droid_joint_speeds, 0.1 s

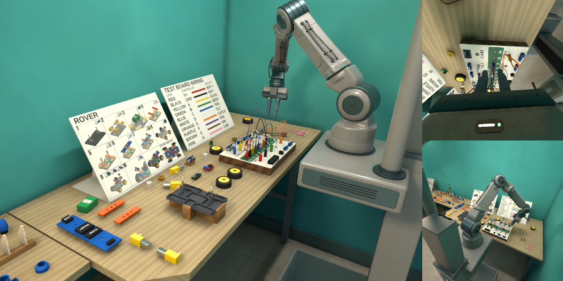R joints 8 43 -41 106 -136 -70 9, 438 -222 154, -7 40 -91, -99 -15 1, 22. Torso joints 533. Base. Camera -73 1168 609, 47 -80 -38, -85 -52 2

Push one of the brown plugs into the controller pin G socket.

[-0.21, -0.10, -0.26, 0.20, 0.09, 0.46, 0.39, 0.80, 0.000, 0.000, 0.000, 0.00]
